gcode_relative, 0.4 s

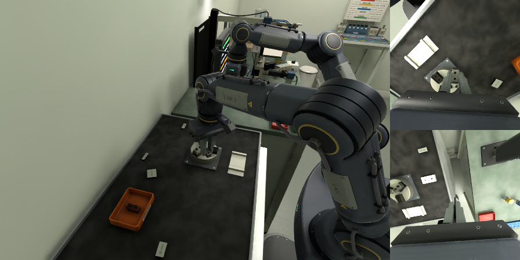R 551 -132 1126, 0 0 -100, 16 -99 0, 4. L 496 164 1053, 0 0 -100, 48 88 0, 16. Base. Camera 260 633 1530, 41 -68 -60, -85 -53 3

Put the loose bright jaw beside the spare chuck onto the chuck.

T1 G91 G1 X-0.1 Y-0.4 Z0.0 A0.0 B0.0 C0.0 S0.1
T2 G91 G1 X7.4 Y-56.5 Z-3.7 A0.3 B0.0 C39.1 S0.0
